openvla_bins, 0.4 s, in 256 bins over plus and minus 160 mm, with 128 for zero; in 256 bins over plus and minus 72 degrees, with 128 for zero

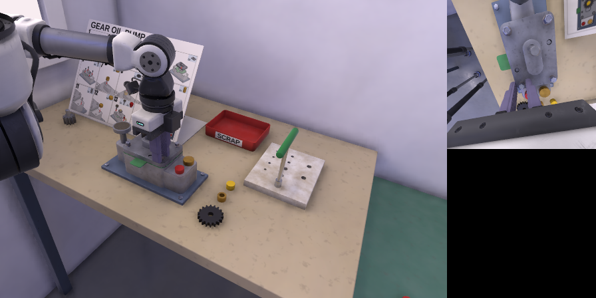R -142 11 685, -7 81 58, 46 -48 74, 19. Base. Camera 517, 7 -81 -58

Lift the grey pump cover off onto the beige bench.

129 122 124 128 127 128 45 128 128 128
